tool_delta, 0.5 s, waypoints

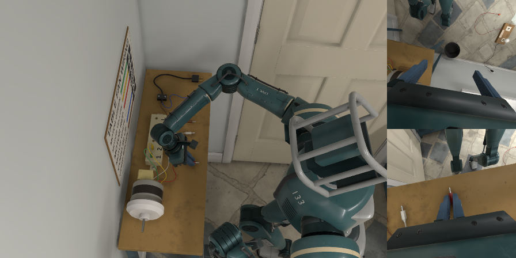R 17 1388 741, 48 88 -1, -2 0 -100, 9. L 89 1145 302, 0 100 0, -6 0 -100, 110. Base. Camera 1405, 2 84 54, 100 -2 0

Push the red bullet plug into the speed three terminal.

R514489464500464501491 L500500500 B500500500
